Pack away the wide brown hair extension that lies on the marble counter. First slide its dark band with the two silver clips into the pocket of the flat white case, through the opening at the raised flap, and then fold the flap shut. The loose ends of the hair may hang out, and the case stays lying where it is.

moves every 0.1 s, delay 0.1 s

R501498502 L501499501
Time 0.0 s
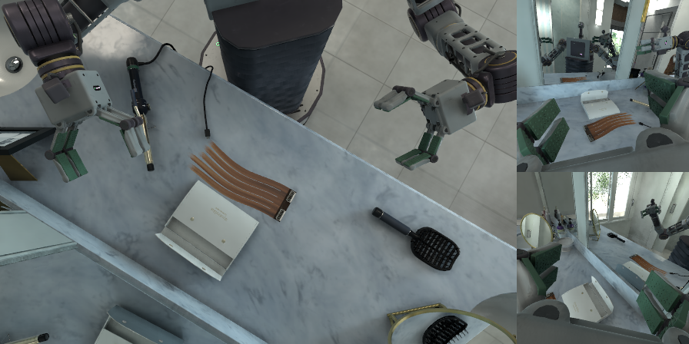C585 R436644265535530411407521471112e371709352 L560662280412508452454459579112e617729378

R501496503 L501496502
R500490501e499490500 L500490502e500491499
R500482500e500482500 L500482501e499483499
R500475501e499476499 L501475501e500477498
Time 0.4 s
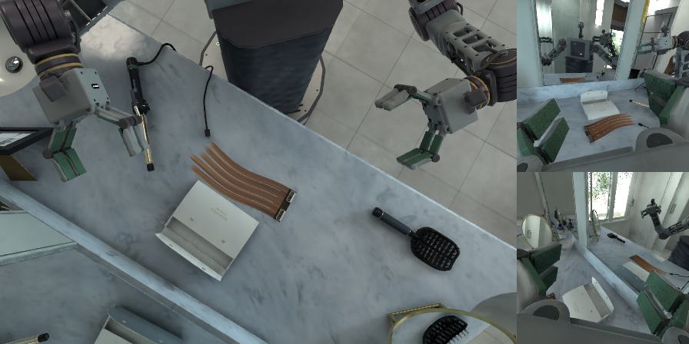C585 R436640265535530411407521471112e371704352 L560658280412508452454459579112e617725377

R500474502e498474498 L501474501e501477497
R501476502e498476499 L500476502e500478498
R501478502e500479500 L500478502e500479499
R500477501e500479499 L501478501e500479499
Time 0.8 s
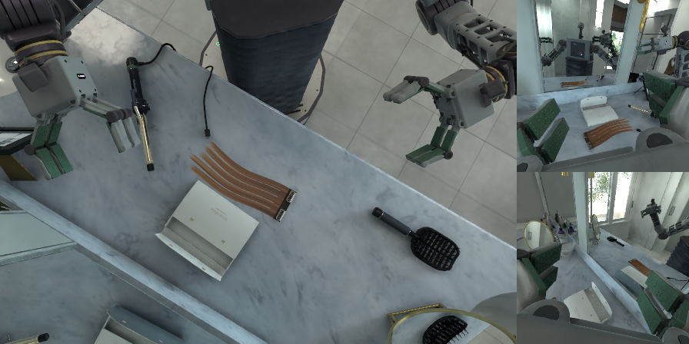C585 R436629265535530411407521471112e370694352 L560647280412508452454459579112e618715377

R500480501e500481501 L501481501e499481500
R501487502e502487504 L501487502e497485503
L500495502e498493503
hold
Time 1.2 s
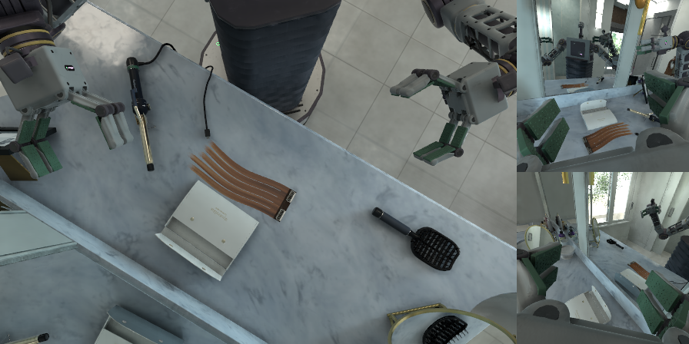C585 R436624265535530411407521471112e371689353 L560642280412508452454459579112e617708378

hold
R500497501
hold
R499499494
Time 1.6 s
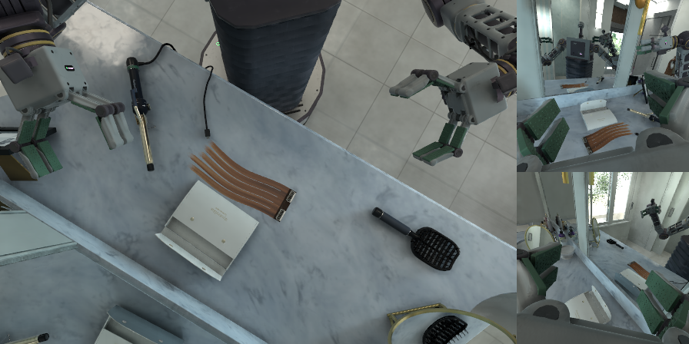C585 R436624265535530411407521471112e371689352 L560642280412508452454459579112e617709378

R496503476500501500500
R498509465501503501494
R511517468502505501500
R523521477502507502489
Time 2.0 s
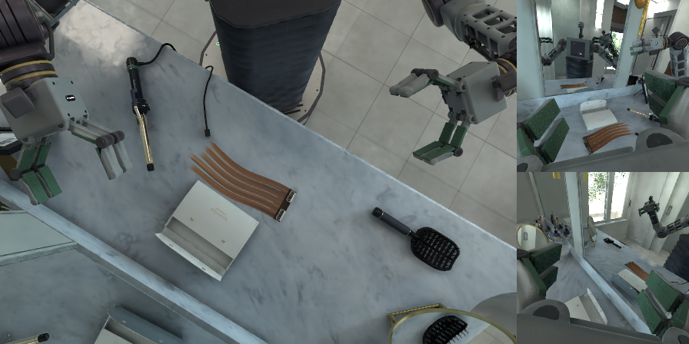C585 R436629252531532410406521475106e368683350 L560642280412508452454459578112e617709378

R529521484502507502500
R529519489502506501494
R523515493501504501500
R515509497501503501500e493470493
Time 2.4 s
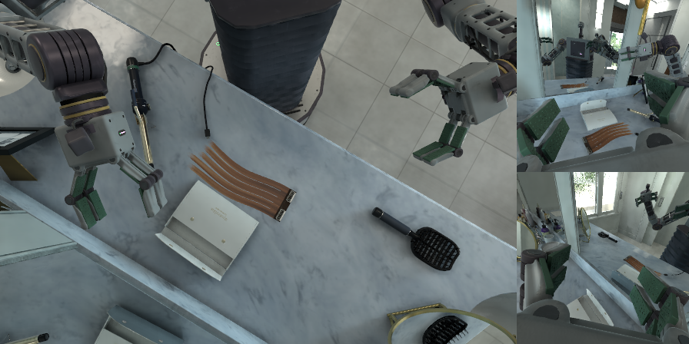C585 R448638245522535409403519484095e364668346 L561642280412508452454459579112e617709378

R510505500e495474496
R509504501500501500500
R508505501501501500500
R508504501501501500500e498481495
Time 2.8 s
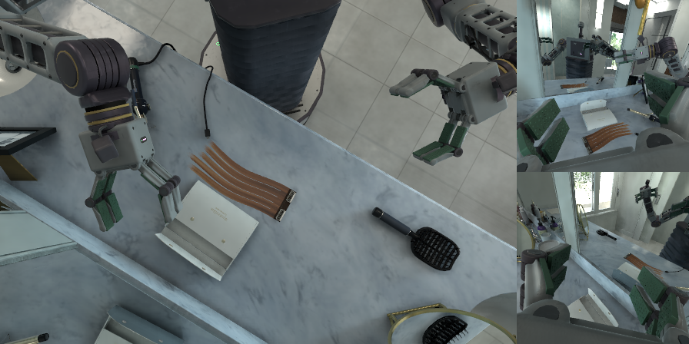C585 R452640244519537409403519487095e362658344 L560642280412508452454459579112e617709378

R508504501501501500500e502487492
R507504500500502501500e503497490
R507503500500502501500e506509487
R509505501501501500495
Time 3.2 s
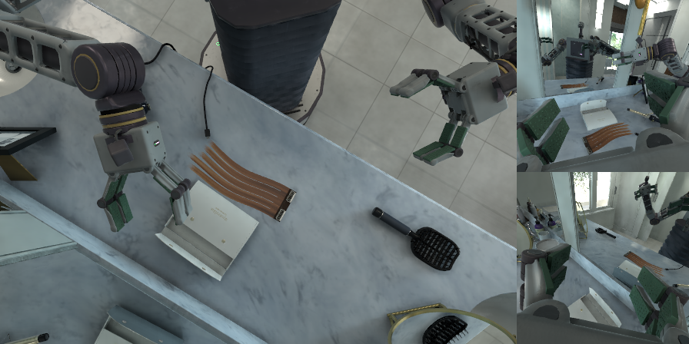C585 R456643244516537409402518490095e363656341 L560642280412508452454459579112e617709378

R515509502501502500500
R522514503502504501500
R528517504502505502495
R532520508502506502500
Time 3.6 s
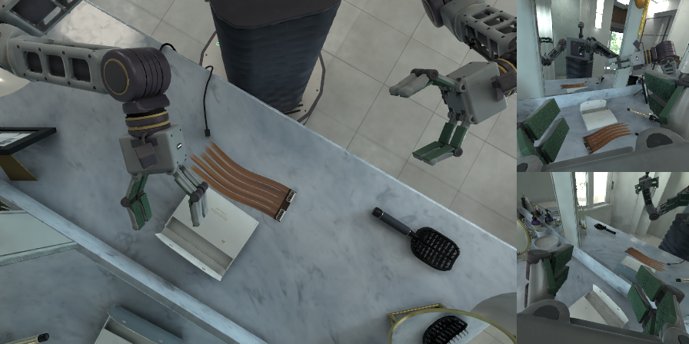C585 R464649244511540409402517496085e373670328 L560642280412508452454459579112e617709378

R533523513502507502495
R529522515502507502500
R522519515502506501500e526512482
R517518515503505501494e515494484
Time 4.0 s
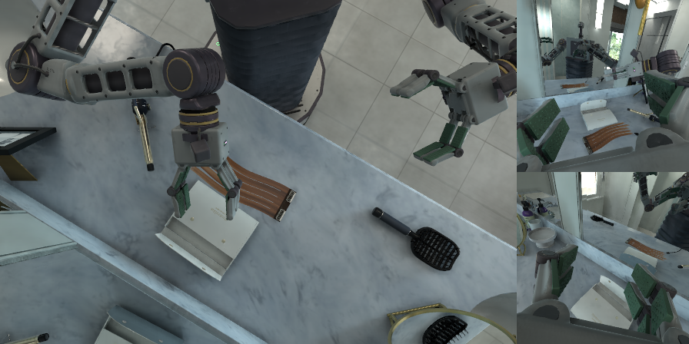C585 R477659250501543410401515506080e388679317 L561642280412508452454459579112e617709378

R515520516503506501500e509481482
R514522518503506502500e508478481
R514523516503506502495e513481481
R517525513504507502500e520484478
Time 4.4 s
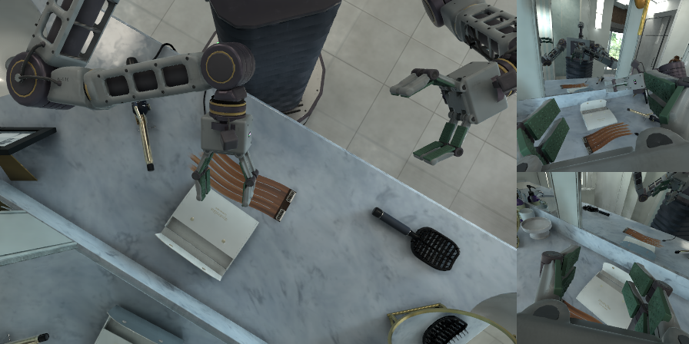C585 R484669256492547412402512516069e392671309 L561642280412508452454459579112e617709378

R521526508504508502495e529488476
R525526502504508502500e535495477
R526525499504507501495e536498480
R524522499503506501500e533495483
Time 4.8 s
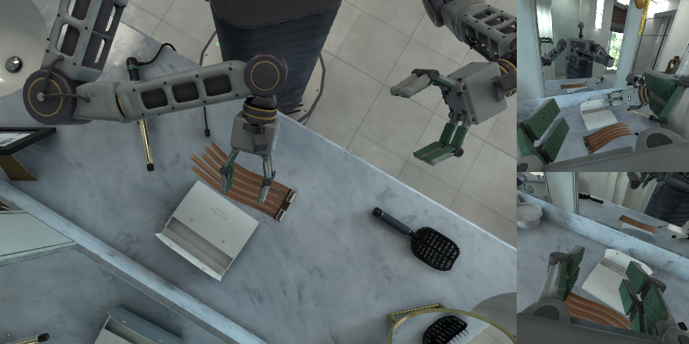C585 R496683257479551417405508529059e407667299 L561643280412508452454459579112e617709378

R522520499503506501494e531484483
R523522498503506501500e534474482
R526525497503507501495e539474483
R527525498504507501500e543482487
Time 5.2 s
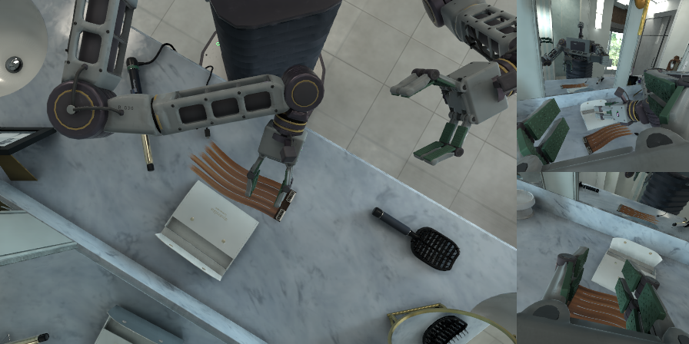C585 R506692256470553421408505538048e423658292 L561642280412508452454459579112e617709378

R527525498504507501495e543490491
R524526498504507501500e540493494
R521526498503507501500e539494497
R514525497502504501500e528489498
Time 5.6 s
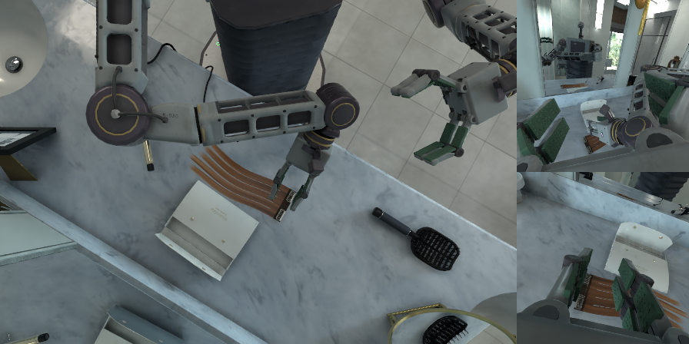C585 R517705255460556428413500549042e441654289 L561642280412508452454459579112e617709378

R507526497501501500500e520489499
R500527496e511488499
R497525496e509487499
R496515498e506493500 Le499500498
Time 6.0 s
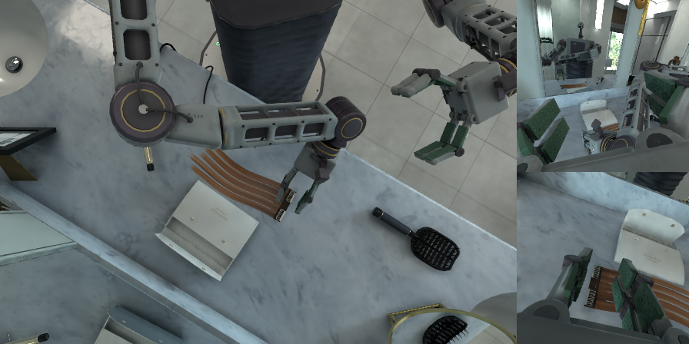C585 R519717253459557428413500550042e448649288 L561642280412508452454459579112e617709378

hold
hold
hold
R499499501
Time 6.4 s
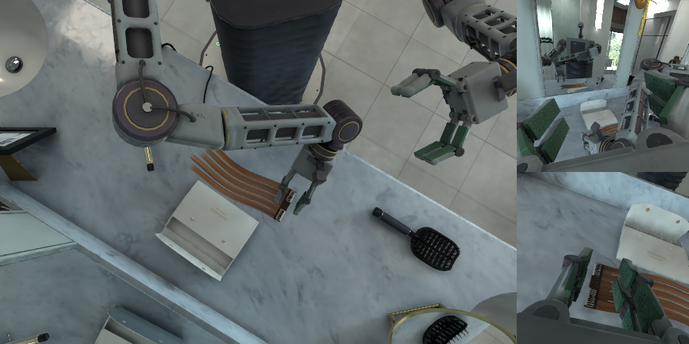C585 R519718253459557429413500549042e448648288 L561642280412507452454459579112e617709378

hold
hold
R498497501
hold
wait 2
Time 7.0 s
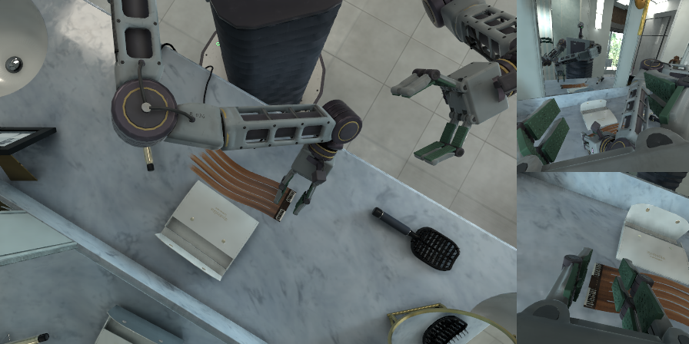C585 R519718253459557429413500549042e448648288 L561642280412507452454459579112e617709378

R497508497e503497500
R495516493e506497500
R495517492500501499500e505500501
R496514494 Le499498500
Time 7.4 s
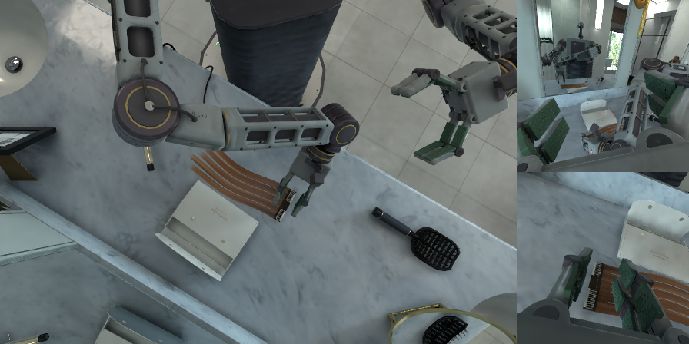C585 R518723250459557429413500550042e449648289 L561643280412508452454459579112e617709378

R496510496
R496512500
R499501499
R499500501
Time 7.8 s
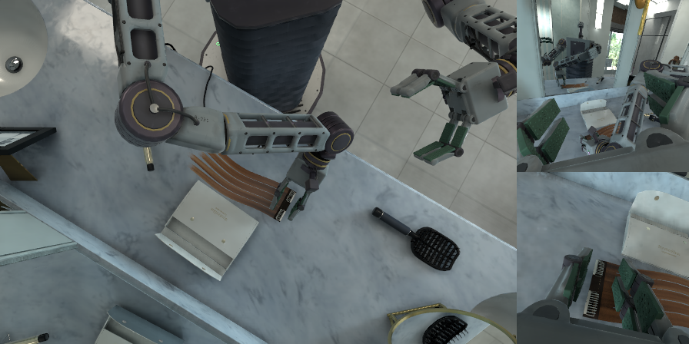C585 R517728249459557429414500550042e449650289 L561642280412508452454459579112e617709378

hold
hold
hold
R499500500
R499501500
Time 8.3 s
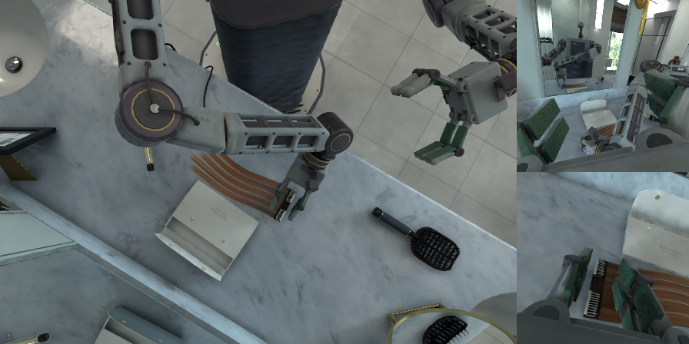C585 R517728249459557429414500550042e449650289 L561642280412508452454459579112e617709378

R499502501
R499503501
R499504501
R499503501500500500491
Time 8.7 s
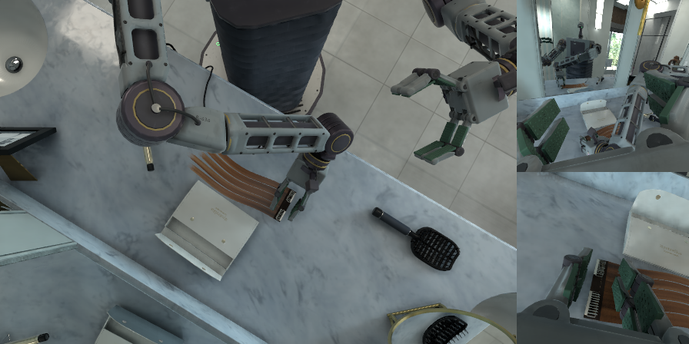C585 R517729249459557429414500550043e450650289 L561642280412507452454459579112e617709378

hold
R498502501
hold
hold
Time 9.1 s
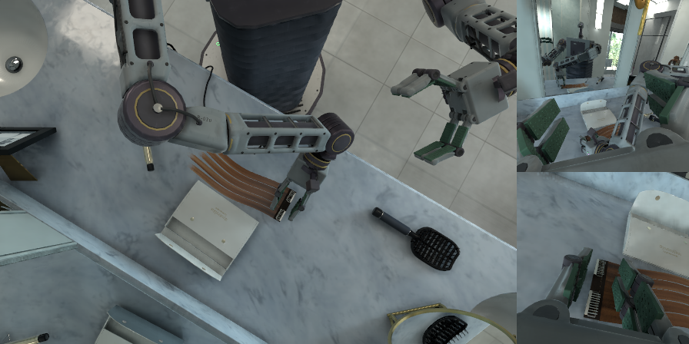C585 R517729249458557429414499550034e450650289 L561642280412507452454459579112e617709378

hold
R499502501500500499490
hold
hold
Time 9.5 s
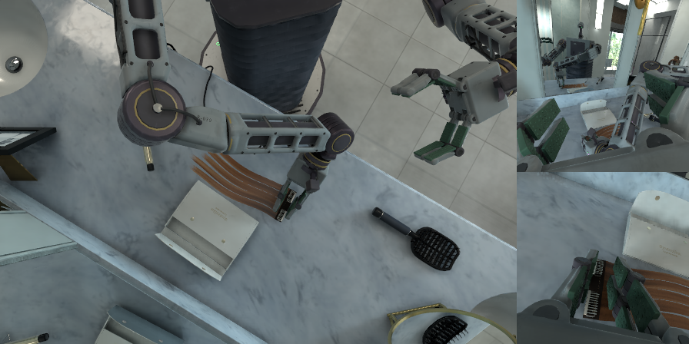C585 R517729249458557429414499550024e451651289 L561642280412507452454459579112e617709378

hold
R498502501501500499491
hold
hold
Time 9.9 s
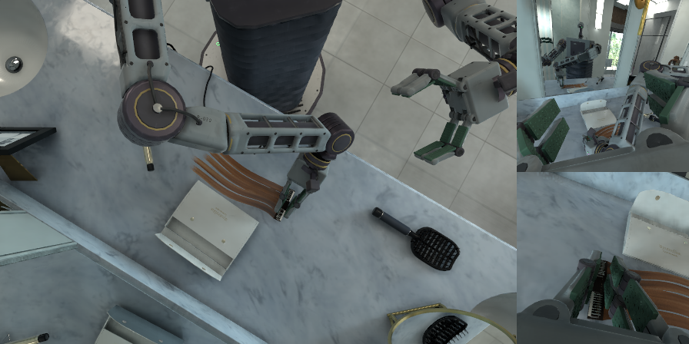C585 R517729249458557429414499550017e450650289 L561642280412507452454459579112e617709378

R498503501
R498503501500500499492
hold
R498502501
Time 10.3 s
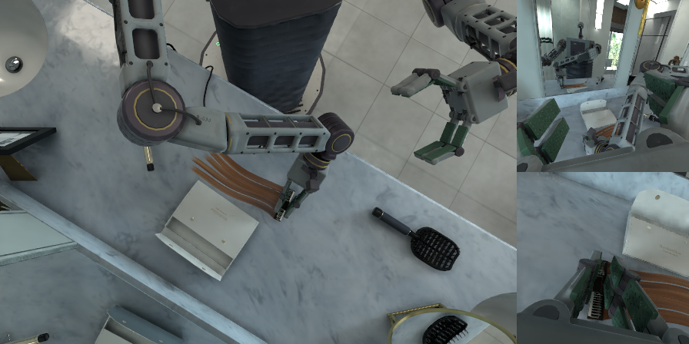C585 R517729249458557429414500550016e450651289 L561642280412507452454459579112e617709378

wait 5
R498495500
R498490500
R498479500500499499500
R496469501500498499500
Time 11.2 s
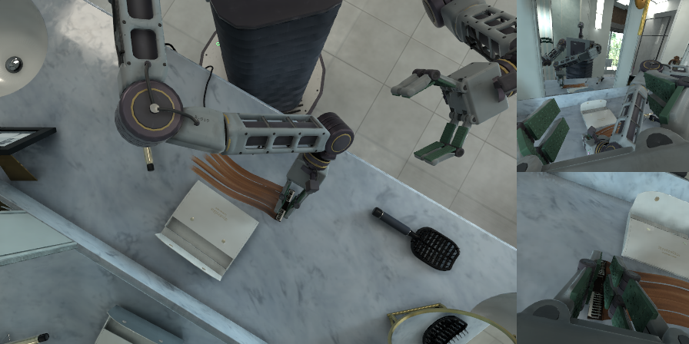C585 R517726248459558429413500550016e448648288 L561642280412508452454459579112e617709378

R492462499500493500500
R489460497500487500500
R487460496500483500500
R485460496500482500500
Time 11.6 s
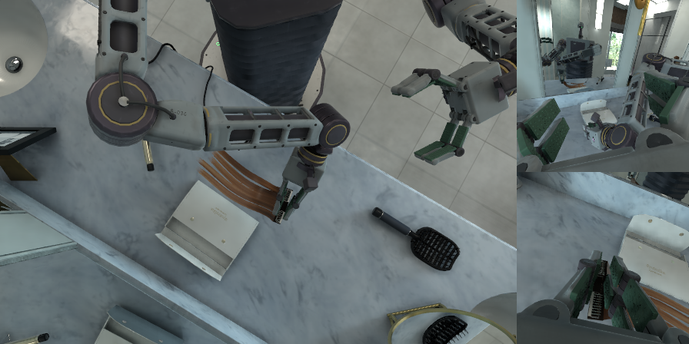C585 R513710247470558424407501537016e434636289 L561642280412507452454459579112e617709378

R485460496500482500500e455470511
R485460496501483500500
R485460496501483500500
R484461496500482500500
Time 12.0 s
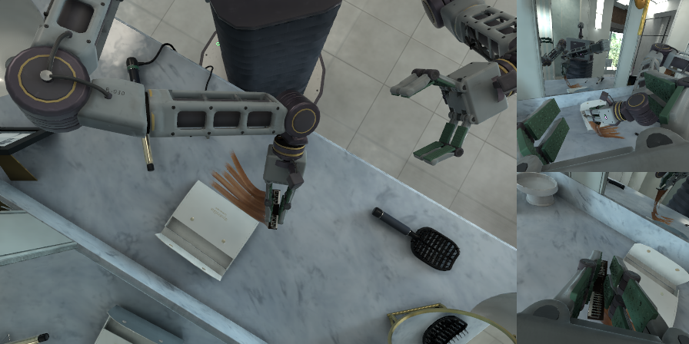C585 R507692245492558419400500510016e413625295 L561642280412508452454459579112e617709378

R482464496500482499500
R479466495500482499500e451494529
R477469494500483500500
R475473494500483500494
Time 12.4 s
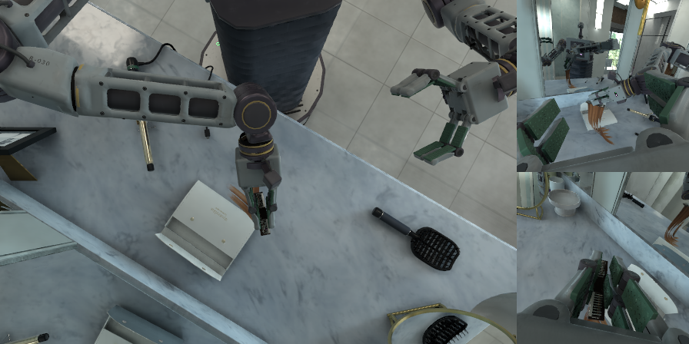C585 R499677243515558420402500482008e390622308 L561642280412508452454459579112e617709378

R472477494500482499493
R500499501500500500500
hold
hold
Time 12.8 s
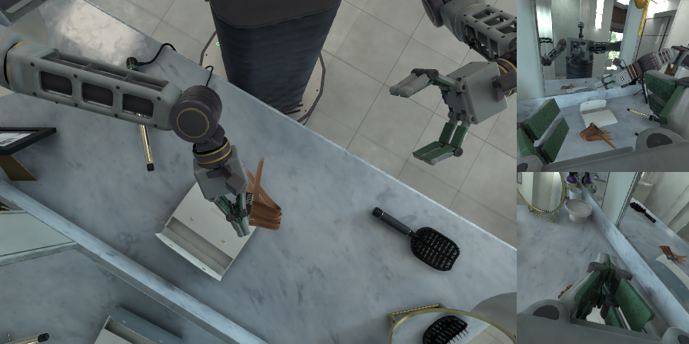C585 R494673242523558422404500472000e385624312 L560642280412508452454459579112e617709378

R502498500 L502499501
hold
R498498503
R499499502
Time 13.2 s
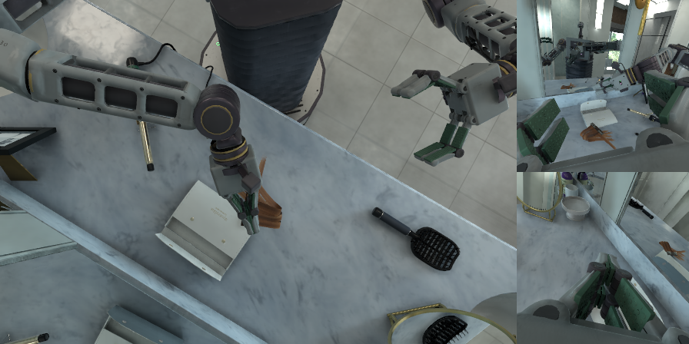C585 R494673242522558422404500473000e385624312 L561642280412508452454459579112e617709378

R500501501500501500514 L501499501
R500506503499503500507
R499512507498506500514
R497522511496511499500e514503487
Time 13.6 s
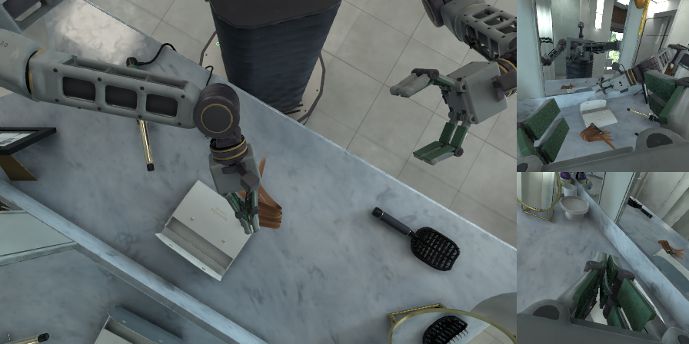C585 R494675243520557420403500476005e386625311 L561642280412508452454459579112e617709378

R496530515495515498521e522506481
R497534517495516498500e526511478
R497535517495517499512e533515475
R496536517494517499500e534518476
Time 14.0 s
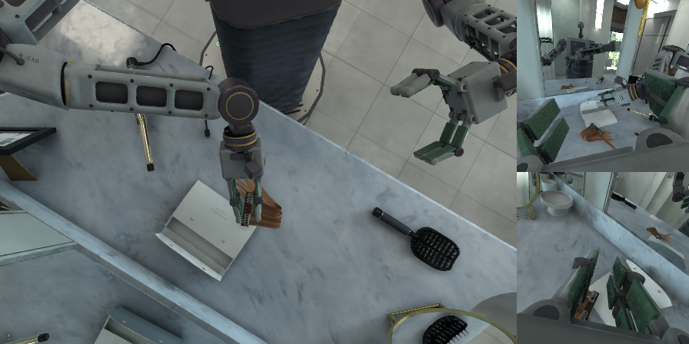C585 R493689249503551414400502497028e397629302 L561642280412508452454459579112e617709378

R497535515494515498505e533520479
R497537511497511499500e527522484
R498534506498506500500e519519489
R498536502e512519493
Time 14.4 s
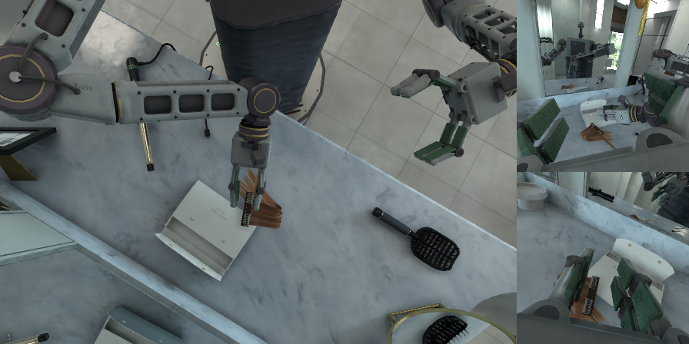C585 R492705254487546412401505517039e408638295 L561642280412508452454459579112e617709378

R498531500500500500500e509517496
R499517500e504509498
Re502500499
hold
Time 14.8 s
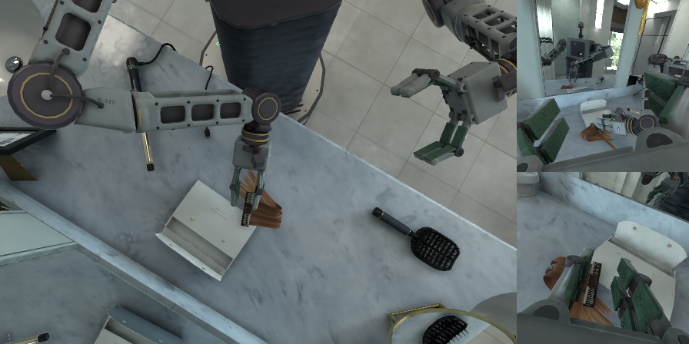C585 R491716253487545412402505517039e411642294 L561642280412508452454459579112e617709378

hold
R499499501 L499499501
hold
R500504498
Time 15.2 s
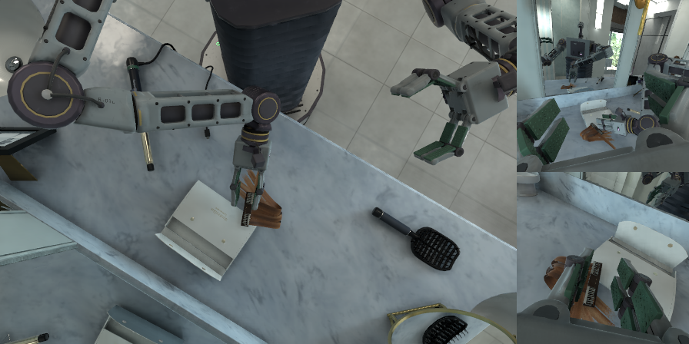C585 R491716253487545412402505517039e411642294 L561642280412508452454459579112e617709378

R501511494
R501515492500499500500
R500516492e508502497
R500513494e511497496
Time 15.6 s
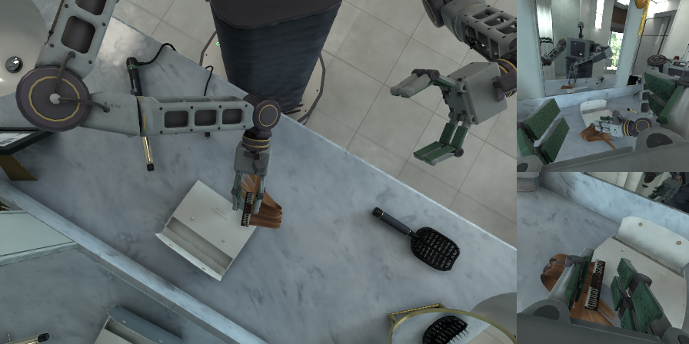C585 R492723250487546412401505517039e413644293 L561642280412508452454459579112e617709378

R500509497e508498497
R499507500e506500498
R499507501e506500498
R499504500e505499498
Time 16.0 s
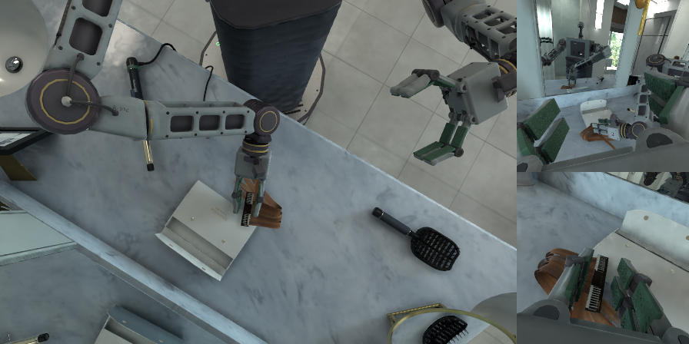C585 R492727249488546412401505516039e416643292 L561642280412508452454459579112e617709378

R499501500
hold
R500499501500500500503
hold
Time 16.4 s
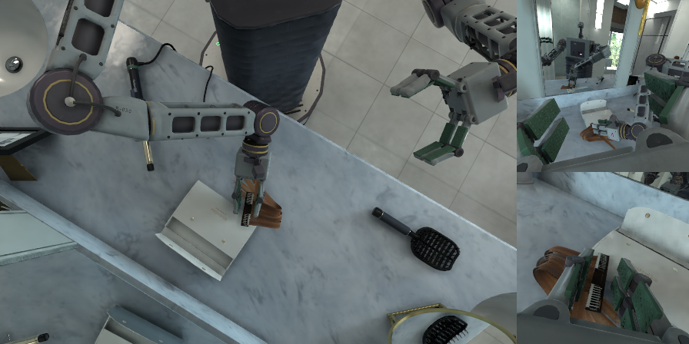C585 R492728249488546412401505516042e417643292 L561642280412508452454459579112e617709378

R499499501500500500496
R499498501500500500487
hold
hold
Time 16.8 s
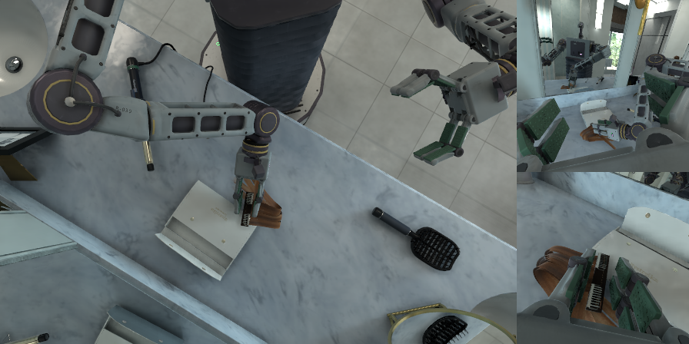C585 R492728249488546412401505516029e417643292 L561642280412508452454459579112e617709378

hold
R499499501500500500492
hold
hold
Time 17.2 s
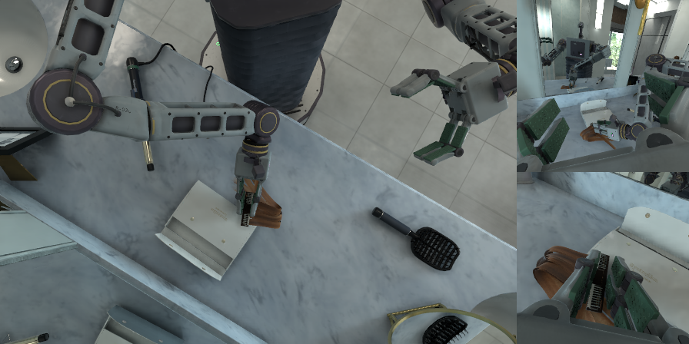C585 R492728249488546412401505516021e417643292 L561642280412508452454459579112e617709378

hold
R500498501500500500490
R500498501500500500490
hold
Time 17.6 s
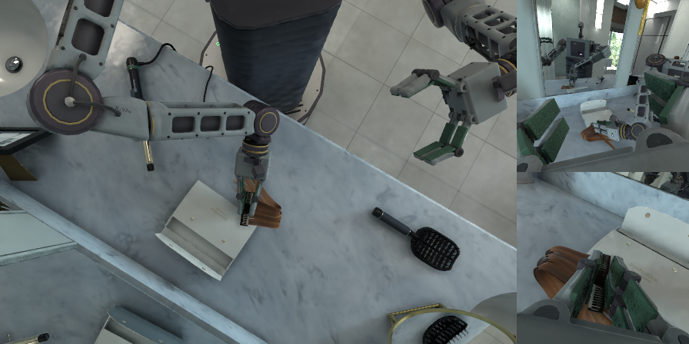C585 R492728249488546412401504516017e417643292 L561642280412508452454459579112e617709378

hold
R499499501500500500492
hold
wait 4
R500494501
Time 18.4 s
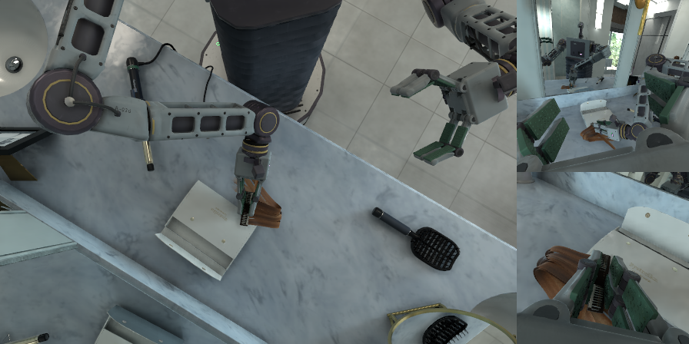C585 R492728249488546412401504516016e417643292 L561642280412508452454459579112e617709378

R500487501
R500478501
R500469501499499499500
R498462500500495500500e481477508
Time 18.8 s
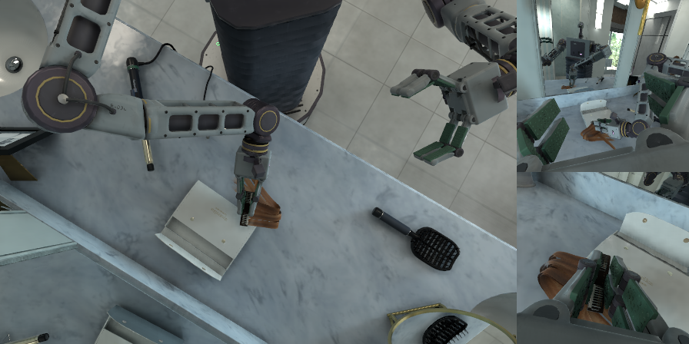C585 R492721249488546412401505516016e413639293 L561642280412508452454459579112e617709378

R495458498502490501500e472470514
R493454497502487501500
R491452497502486501500
R491453497503485501500e455480533
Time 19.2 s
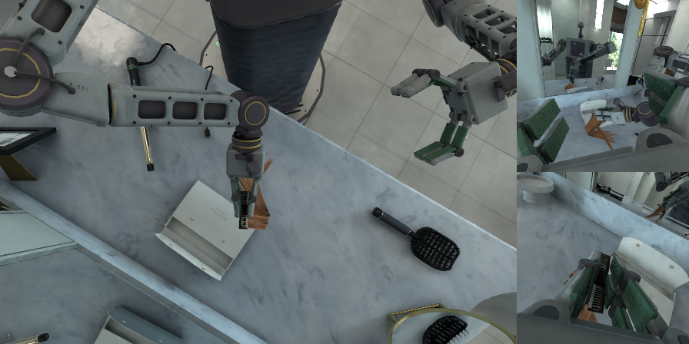C585 R490702248501548412400503500016e397627302 L561642280412507452454459579112e617709378

R492452497503484501500e458484536
R491453497502484501500e459491538
R489455495502485501500e464497537
R487461494503485501500e467504536
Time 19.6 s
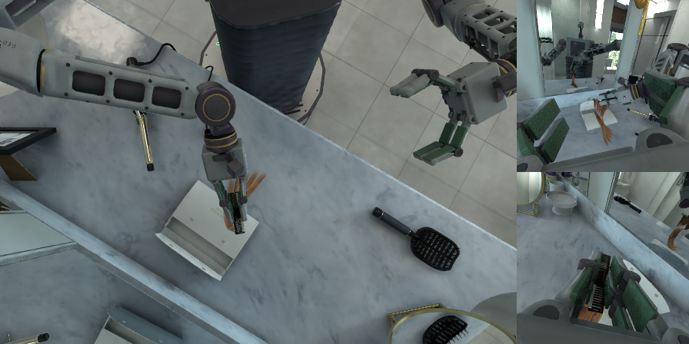C585 R485682246520551417403501477016e378622319 L561642280412508452454459579112e617709378

R485466494503484501500e470509535
R484471493502485501500e477511529
R484476492501486501500e483511523
R484480492502487501500
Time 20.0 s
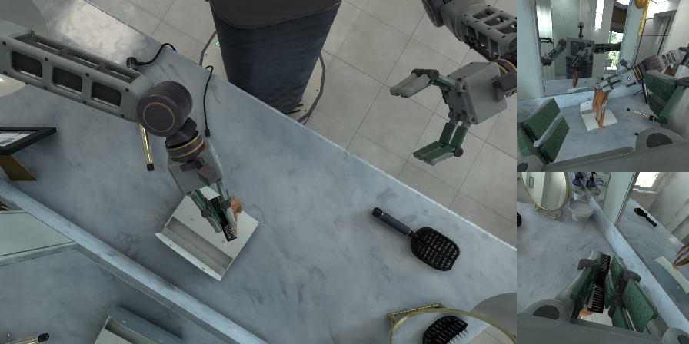C585 R479668243538555426411500455016e367627333 L560642280412508452454459579112e617709378

R482482488502488501500
R479483484501489501500
R478487480500492500500
R479492477499494500500e500505499
